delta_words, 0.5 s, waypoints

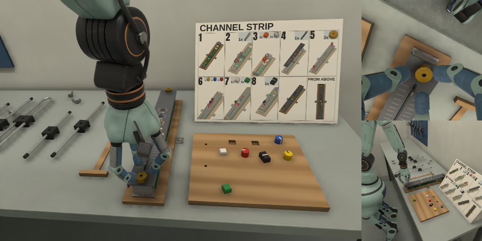R -94 328 328, 0 100 0, -99 0 15, 30, tips 0 -23 147, 20 12 146, -20 12 147. Base. Camera 404, -3 56 83, 100 5 0

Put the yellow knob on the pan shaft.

R right 192 down 2 away 52 ccw 3i501500500m500500500
